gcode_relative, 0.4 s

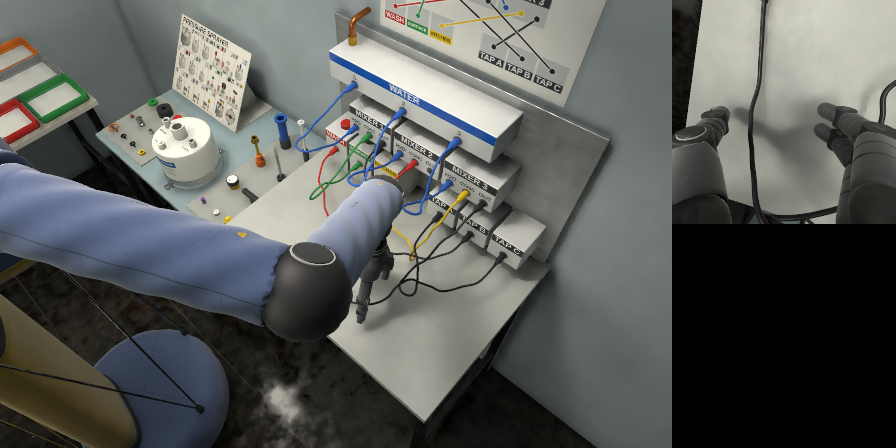R 673 -516 854, -4 -2 -100, 89 45 -4, 115, tips 0 -84 179, 15 53 178, -15 53 178. Base. Camera 255 -969 1961, 35 49 -80, 76 -64 -6

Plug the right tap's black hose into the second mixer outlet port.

G91 G1 X-6.6 Y4.5 Z41.8 A0.1 B-0.3 C6.6 S125.9
M100 (thumb) 0.0 -9.1 -3.5
